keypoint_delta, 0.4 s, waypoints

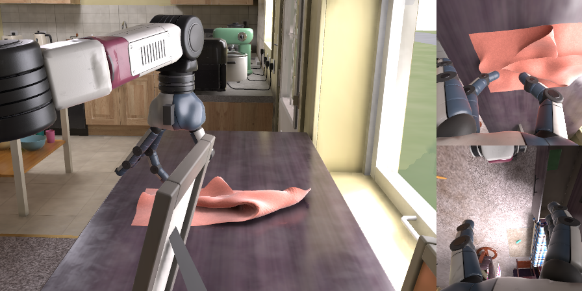R -748 153 184, 0 100 0, 100 0 -4, 126, tips 0 -75 145, 23 74 147, 0 74 147, -23 74 147. L -68 274 759, 0 100 0, 98 0 -21, 34, tips 0 27 145, 23 -97 134, 0 -25 146, -23 -98 133. Camera 1382, 0 28 96, 100 -1 0

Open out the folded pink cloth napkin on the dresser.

R500500500 L500504498492502502501500501t500500500i500495495m500500500r500495495
